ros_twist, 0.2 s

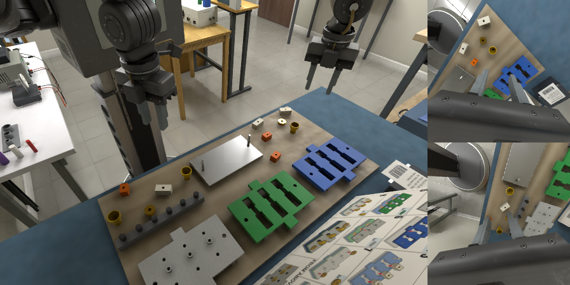R 414 -135 218, 0 0 -100, 93 36 0, 35. L 588 279 208, -1 0 -100, 94 35 -1, 44. Camera 799 -312 554, -52 48 -71, 68 73 -1

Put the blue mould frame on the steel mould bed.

right_twist: {linear: {x: 0.049, y: -0.061, z: -0.122}, angular: {x: 0.01, y: 0.02, z: -1.66}}
right_gripper: {position: 0.035}
left_twist: {linear: {x: 0.041, y: -0.028, z: -0.057}, angular: {x: -0.04, y: -0.04, z: -1.67}}
left_gripper: {position: 0.044}
